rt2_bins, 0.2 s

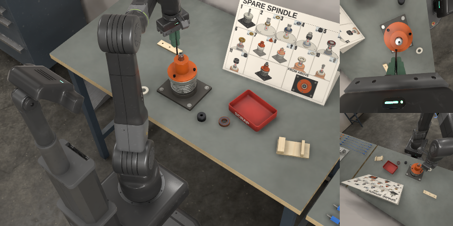R 489 173 214, 0 -1 -100, -96 28 0, 4. Base. Camera -405 -671 1349, 43 45 -78, 64 -77 -9

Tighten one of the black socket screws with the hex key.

0 126 128 128 128 128 219 254 128 128 128
